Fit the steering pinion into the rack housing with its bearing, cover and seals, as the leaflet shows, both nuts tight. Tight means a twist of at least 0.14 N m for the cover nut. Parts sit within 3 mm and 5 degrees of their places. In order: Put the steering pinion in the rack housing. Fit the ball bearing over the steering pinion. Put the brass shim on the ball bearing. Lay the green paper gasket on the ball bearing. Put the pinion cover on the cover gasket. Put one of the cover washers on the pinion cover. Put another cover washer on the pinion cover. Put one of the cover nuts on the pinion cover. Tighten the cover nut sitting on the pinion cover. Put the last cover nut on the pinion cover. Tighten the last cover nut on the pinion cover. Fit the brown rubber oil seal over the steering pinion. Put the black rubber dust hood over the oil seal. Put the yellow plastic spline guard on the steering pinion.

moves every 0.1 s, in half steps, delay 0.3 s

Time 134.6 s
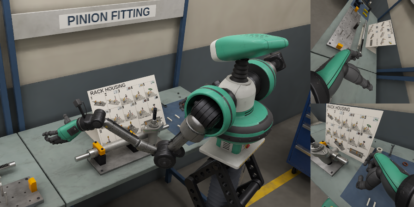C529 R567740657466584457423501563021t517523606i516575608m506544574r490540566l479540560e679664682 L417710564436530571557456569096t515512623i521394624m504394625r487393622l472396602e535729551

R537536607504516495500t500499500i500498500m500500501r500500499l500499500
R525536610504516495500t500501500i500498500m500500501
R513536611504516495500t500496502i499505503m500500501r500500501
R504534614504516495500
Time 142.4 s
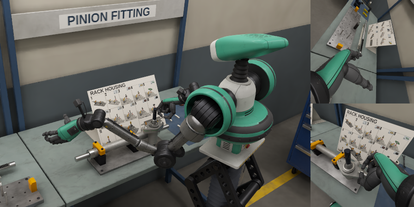C529 R534732628471590467425500566003t518533607i519558609m506544568r490541560l479540555e635724666 L417710564436530571557456569096t515512623i521394624m504394625r487393622l472396602e535729551

R487514485
R488514488
R494512495
R500510500
R502510501
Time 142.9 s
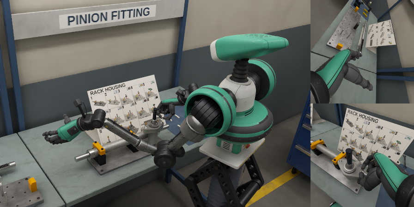C529 R532733627471590467425500566003t518533607i519558609m506544568r490541560l479540555e634725665 L417710564436530571557456569096t515512623i521394624m504394625r487393622l472396602e535729551

R502510501
R500510500
hold
hold
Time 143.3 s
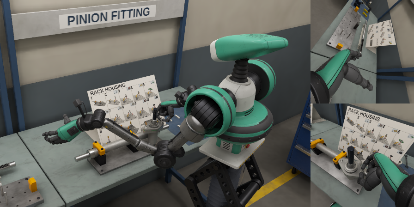C529 R532736626471590467425500566003t518533607i519558609m506544568r490541560l479540555e634725664 L417710564436530571557456569096t515512623i521394624m504394625r487393622l472396602e535729551

hold
R500500500
Rt500502499i500497498
Rt500501500i500499500
Rt500499500i500501500
Rt500498500i500502500
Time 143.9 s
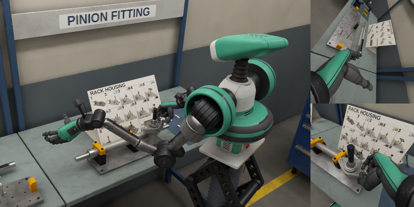C529 R532737626471590467425500566003t518533607i519558609m506544568r490541560l479540555e635726664 L417710564436530571557456569096t515512623i521394624m504394625r487393622l472396602e535729551

Rt500497500i500503500
Rt500495500i499506499m500500503r500500502l500500502
Rt500498500m500500504l500499502
Rm500500505r500500503l501499503
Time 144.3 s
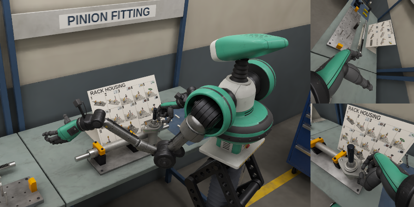C529 R532737626471590467425500566004t518532607i519559609m506544568r490541560l479540555e635726664 L417710564436530571557456569096t515512623i521394624m504394625r487393622l472396602e535729551

Rm500500504l501499503
Rr500500502l500500502
Rr500500502l500500502
hold
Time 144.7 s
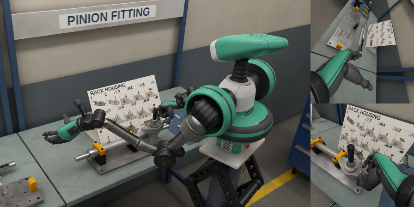C529 R532737626471590467425500566010t518529607i518564608m506543571r490541562l478539556e635726664 L417710564436530571557456569096t515512623i521394624m504394625r487393622l472396602e535729551

hold
Rr500499501
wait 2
R512480512t499498500i499502500
R524462529
R538458552i500502500
R544468573501500498500
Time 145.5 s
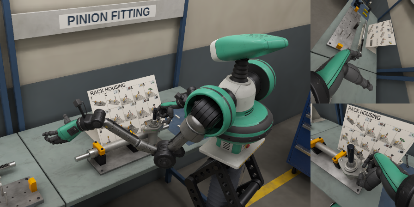C529 R532737626471590467425500566010t518529607i518565608m506543574r490540566l479539560e635726664 L417710564436530571557456569096t515512623i521394624m504394625r487393622l472396602e535729551

R536480595502500496500e563450550
R521488610505500494500e555444549
R508492618507500494500e543446541
R505496621507500494500e538450532
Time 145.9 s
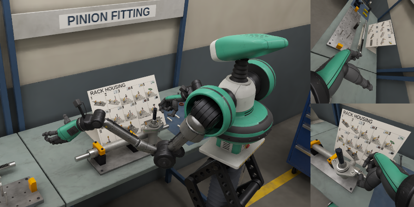C529 R538730635471590467425499566013t517527607i517567608m506543574r490540566l479539560e642721670 L416710564436530571557456569096t515512623i521394624m504394625r487393622l472396602e535729551

R508504620507500494500
R509506620507502494500
R515514618506502496500
R518520616506502496500
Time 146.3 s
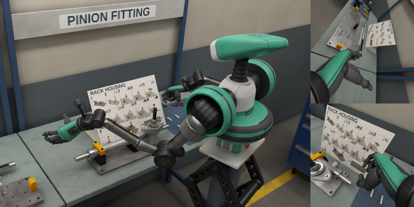C529 R541728655474592470425500566013t517527607i518567608m506543574r490540566l479539560e652710678 L417710564436530571557456569096t515512623i521394624m504394625r487393622l472396602e535729551

R522526613507500494500
R523528614508500493500
R526532613510502493500
R527536611510502493500
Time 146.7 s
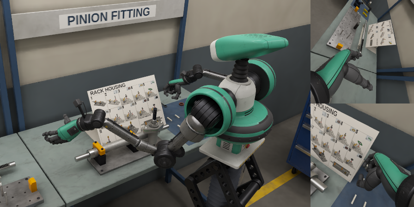C529 R545731682478594475425500566013t517527607i518567608m506543574r490540566l479539560e658703682 L417710564436530571557456569096t515512623i521394624m504394625r487393622l472396602e535729551

R529538607510502492500
R530540608510502492500
R531542606510502493500
R532544604510502493500
